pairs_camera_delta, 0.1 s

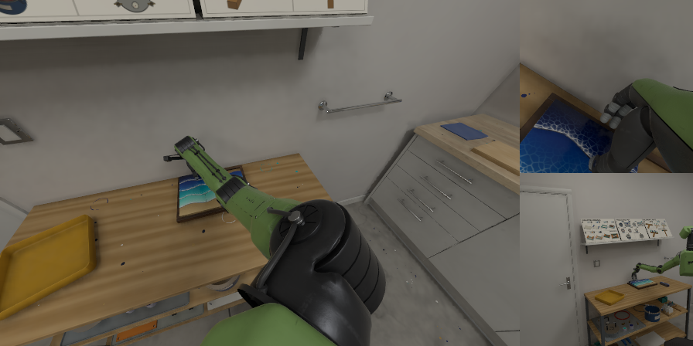R -306 0 837, 2 79 62, -26 -59 76, 48, tips 15 15 125, 23 78 126, 6 78 125, -10 40 66. Base. Head -57 46. Camera 1510, 0 -70 -72

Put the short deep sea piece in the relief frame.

position x=+0 y=-16 z=-17 rotation rx=+0.0 ry=-0.1 rz=+0.0 thumb thumb_x=+0 thumb_y=+0 thumb_z=+0 index index_x=+0 index_y=+0 index_z=+0 middle middle_x=+0 middle_y=+0 middle_z=+0 ring ring_x=+0 ring_y=+0 ring_z=+0 | base forward=+0 left=+0 turn_left=+0.0
